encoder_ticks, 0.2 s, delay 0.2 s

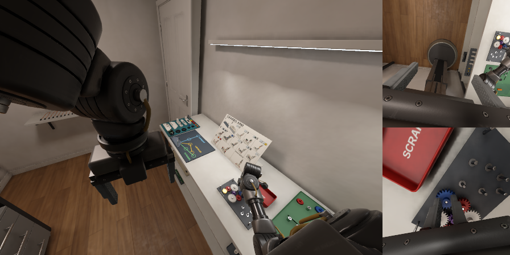R joints 5 9 23 94 26 -104 75, 394 -484 35, 0 0 -100, -82 58 0, 20. L joints 141 4 -93 119 -60 43 -144, 316 -1 537, 0 0 -100, 0 -100 0, 110. Torso joints 935. Base. Head -23 34. Camera 132 -34 799, 76 -32 -57, -39 -92 0
2108,2154,2313,3120,2349,861,2906,20,3655,2089,987,3403,1370,2542,414,110,935,0,0,2048,1788,2439

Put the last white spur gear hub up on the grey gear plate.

2095,2174,2322,3171,2349,808,2902,20,3655,2089,987,3403,1370,2542,415,110,935,0,0,2048,1788,2440
